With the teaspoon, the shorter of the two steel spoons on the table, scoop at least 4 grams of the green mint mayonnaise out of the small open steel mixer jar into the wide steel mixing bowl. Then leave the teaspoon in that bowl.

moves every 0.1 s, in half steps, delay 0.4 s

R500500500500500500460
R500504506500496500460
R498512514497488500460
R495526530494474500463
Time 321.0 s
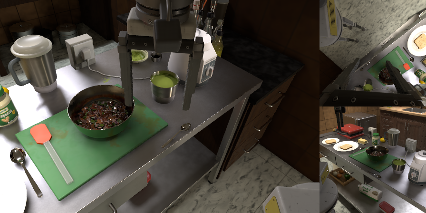C544 R505568320494600499401495509080e579481295

R491542547490458499500
R488556560489444498500
R488564566487436497500
R488568566488432495500
R489568562488428495500
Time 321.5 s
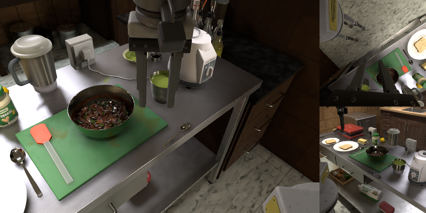C544 R505571324495600496400494498027e577481297

R490570557490428494500
R494570553489430491500
R497570550491428489500
R499568547492430491500
R506568542494428489500
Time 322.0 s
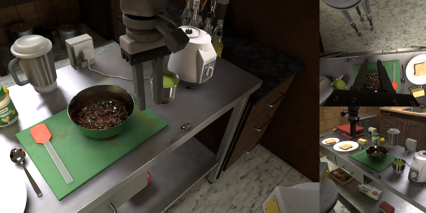C544 R502587342504599484416495446026e564489312

R511570539495428488500
R514572536498428487500
R520572535499428486500
R525570535502430486500
R531570535502430486500
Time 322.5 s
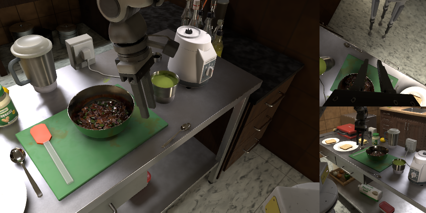C544 R500604355523596485461495408026e552503326

R538570535503428487500
R541568538506428487500
R544566538508432488500
R545562536508438491500
R538548530507452492500
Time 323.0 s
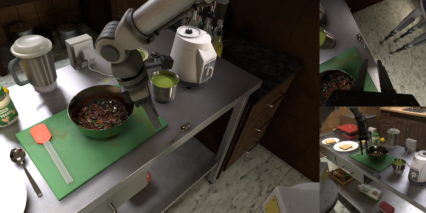C544 R503621364539592503519495402026e545512331

R527530521504468495500
R514518512503482497500
R506506505503492500500
R502502501
hold
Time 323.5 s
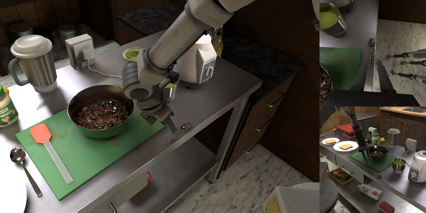C544 R512635371539588528564496423026e543515331

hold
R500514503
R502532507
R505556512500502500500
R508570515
